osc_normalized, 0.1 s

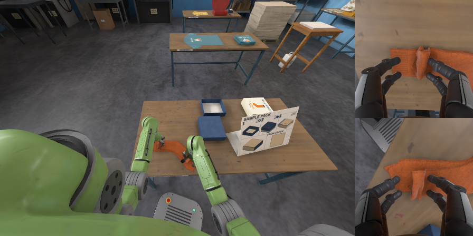R 389 15 25, 1 0 -100, 53 85 1, 56, tips 18 -36 147, 18 36 146, -18 36 147, -18 -36 146. L 424 285 37, 0 0 -100, 36 -93 0, 57, tips 18 37 147, 18 -36 146, -18 -36 147, -18 36 147. Base. Camera 104 23 839, 58 18 -79, 30 -96 0

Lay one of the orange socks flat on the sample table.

[-0.006, 0.002, 0.009, 0.000, 0.000, 0.000, 0.10, 0.000, 0.000, 0.000, 0.000, 0.000, 0.000, 0.000, 0.000, 0.000, 0.000, 0.000, 0.000, 0.001, 0.013, 0.070, 0.000, 0.000, 0.000, 0.10, 0.000, 0.000, 0.000, 0.000, 0.000, 0.000, 0.000, 0.000, 0.000, 0.000, 0.000, 0.000, 0.000, 0.000, 0.000]
